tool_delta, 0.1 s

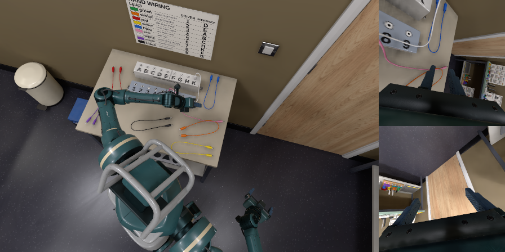R 387 1245 91, 52 71 48, -68 0 73, 110. L 74 1204 575, 68 71 21, 74 -64 -22, 32. Base. Camera 1344, 3 93 35, 100 -3 0

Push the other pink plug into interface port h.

R500500500 L494508512499498518500 B500500500
